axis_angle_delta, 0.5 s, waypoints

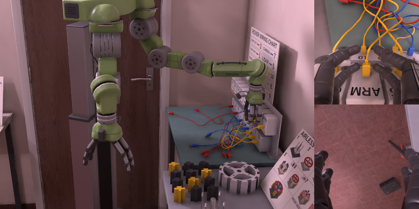R 297 -618 265, 0 0 -100, 100 7 0, 126, tips 18 -74 147, 18 74 147, -18 74 147, -18 -74 147. L 652 165 158, -1 -2 -100, -45 89 -1, 21, tips 18 19 147, 18 -18 146, -18 -19 147, -18 20 147. Base. Camera 847 -1629 918, -33 87 -37, 93 36 1

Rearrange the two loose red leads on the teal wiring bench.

right position: 0.0 0.0 0.0; rotation: -0.57 -0.82 0.02 0.1
left position: -0.1 -0.2 1.0; rotation: 0.44 -0.90 -0.01 0.5; gripper: 2.1; thumb: 0.0 0.0 0.0; index: 0.0 0.0 0.0; middle: 0.0 0.1 0.0; ring: 0.0 -0.1 0.0
base: 0.0 0.0 0.0
